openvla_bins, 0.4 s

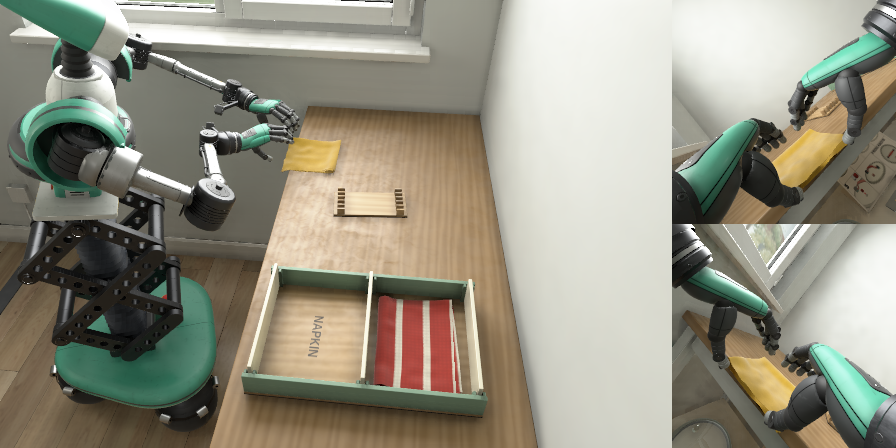R -173 -229 1663, 59 38 71, 68 -70 -19, 70, tips 15 4 124, 21 89 126, 4 89 125, -13 90 122, -28 91 108. L -163 -281 1724, 56 79 24, -64 23 73, 70, tips 14 -4 125, 21 -89 125, 4 -89 125, -13 -90 122, -28 -91 108. Base. Camera 975, 0 -75 -66

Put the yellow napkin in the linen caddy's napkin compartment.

132 135 135 128 128 128 198 128 126 128 128 129 128 128 129 128 128 129 128 128 130 127 132 135 135 128 128 128 196 128 130 128 128 126 128 128 127 128 128 127 128 128 127 127 128 128 128
